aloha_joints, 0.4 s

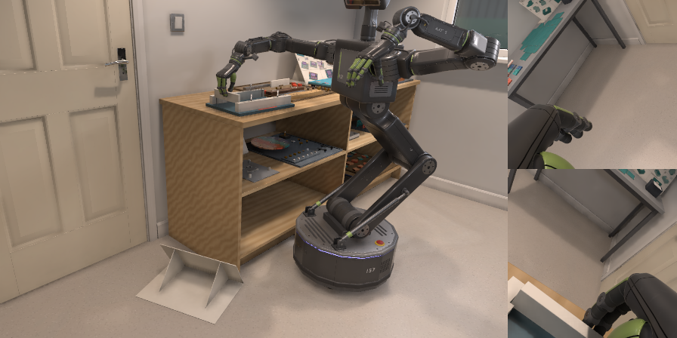R joints 100 52 -101 91 87 -48 16, 580 -221 904, 2 2 -100, 89 46 3, 5, tips 15 37 124, 22 58 125, 5 57 125, -9 40 60, -20 38 54. L joints 67 121 -39 126 110 -72 14, 283 432 1057, 0 0 -100, -100 0 0, 96, tips 15 12 123, 21 -106 124, 4 -106 125, -13 -107 122, -28 -104 102. Torso joints 324. Base. Camera 1008 1546 1254, -29 -88 -37, -96 29 3
[1.171, 2.108, -0.672, 2.191, 1.911, -1.252, 0.253, 1.00, 0.015, 0.012, 0.123, 0.021, -0.106, 0.124, 0.004, -0.106, 0.125, -0.013, -0.107, 0.122, -0.028, -0.104, 0.102, 1.741, 0.901, -1.771, 1.597, 1.515, -0.844, 0.278, 0.06, 0.015, 0.037, 0.124, 0.022, 0.058, 0.125, 0.005, 0.057, 0.125, -0.009, 0.040, 0.060, -0.020, 0.038, 0.054, 0.324, 0.000, 0.000, 0.000]

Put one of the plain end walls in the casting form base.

[1.171, 2.108, -0.672, 2.191, 1.911, -1.252, 0.253, 1.00, 0.015, 0.012, 0.123, 0.021, -0.106, 0.124, 0.004, -0.106, 0.125, -0.013, -0.107, 0.122, -0.028, -0.104, 0.102, 1.711, 0.901, -1.777, 1.602, 1.486, -0.816, 0.292, 0.00, 0.021, 0.076, 0.101, 0.019, 0.035, 0.114, 0.004, 0.036, 0.113, -0.010, 0.040, 0.060, -0.020, 0.038, 0.054, 0.324, 0.000, 0.000, 0.000]
